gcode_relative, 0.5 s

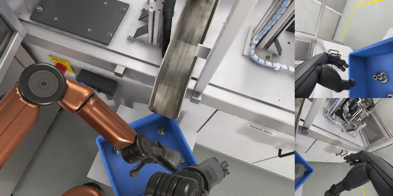R 555 50 1069, 0 0 -100, 100 0 0, 81, tips 13 -10 103, 18 89 104, 3 90 105, -11 90 102. L 548 132 815, 22 21 -95, -71 70 -1, 31, tips 13 -17 104, 20 -61 105, 6 -61 105, -8 -34 55. Camera 407 60 1650, 18 35 -92, 91 -41 2

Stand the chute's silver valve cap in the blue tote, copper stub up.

T2 G91 G1 X-1.6 Y-1.8 Z13.7 A0.0 B0.0 C0.0 S31.1
